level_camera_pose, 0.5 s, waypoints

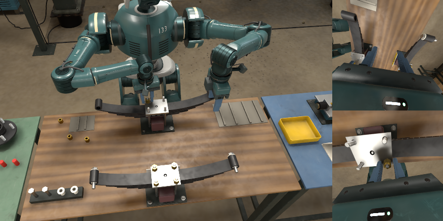R -78 860 775, 1 100 0, -97 1 -26, 30. L 182 692 616, 0 100 0, 14 0 -99, 57. Base. Camera 1004, 1 77 64, 100 -1 0
R480715444501600500403501474030 L545673404500600500514500401057 B500500500

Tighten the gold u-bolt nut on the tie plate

R480715444500600500457500410001
